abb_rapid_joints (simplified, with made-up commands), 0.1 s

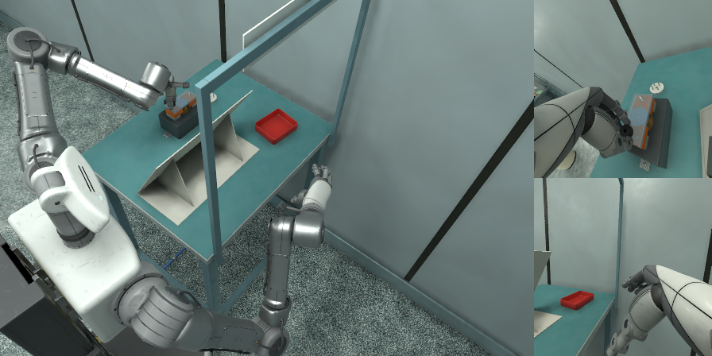R joints 27 24 -3 129 38 -74 41, 644 -168 165, 34 63 -70, 89 2 45, 104, tips 9 -10 133, 25 112 135, 7 113 135, -11 113 131. L joints 104 86 -109 129 64 -81 119, 584 406 138, 0 -2 -100, -62 -79 1, 18, tips 15 -32 134, 26 -66 135, 6 -65 135, -11 -46 60. Torso joints 640. Base. Camera -19 -591 1220, 45 39 -80, 70 -71 5
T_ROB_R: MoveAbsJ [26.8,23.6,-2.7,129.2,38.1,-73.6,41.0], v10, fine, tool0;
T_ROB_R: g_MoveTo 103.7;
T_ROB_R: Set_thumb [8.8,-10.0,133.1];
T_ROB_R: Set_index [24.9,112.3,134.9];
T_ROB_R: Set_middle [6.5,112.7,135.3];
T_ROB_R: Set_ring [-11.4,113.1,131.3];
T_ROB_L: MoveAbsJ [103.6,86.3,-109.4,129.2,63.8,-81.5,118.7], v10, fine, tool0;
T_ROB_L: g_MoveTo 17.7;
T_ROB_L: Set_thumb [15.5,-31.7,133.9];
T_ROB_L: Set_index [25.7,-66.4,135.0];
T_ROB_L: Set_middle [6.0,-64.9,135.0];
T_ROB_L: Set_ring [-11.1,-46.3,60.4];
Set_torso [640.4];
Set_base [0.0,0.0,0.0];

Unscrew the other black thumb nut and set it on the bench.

T_ROB_R: MoveAbsJ [26.9,23.6,-2.6,129.2,38.3,-73.7,41.1], v10, fine, tool0;
T_ROB_R: Set_thumb [8.8,-9.9,133.1];
T_ROB_R: Set_index [24.9,112.2,134.9];
T_ROB_R: Set_ring [-11.4,113.0,131.4];
T_ROB_L: MoveAbsJ [106.8,77.5,-110.2,122.2,79.1,-94.5,141.1], v400, fine, tool0;
T_ROB_L: g_MoveTo 3.1;
T_ROB_L: Set_thumb [15.5,-45.9,129.9];
T_ROB_L: Set_index [24.4,-58.1,132.4];
T_ROB_L: Set_middle [5.9,-57.7,132.1];
T_ROB_L: Set_ring [-11.1,-46.0,60.2];
Set_torso [639.1];
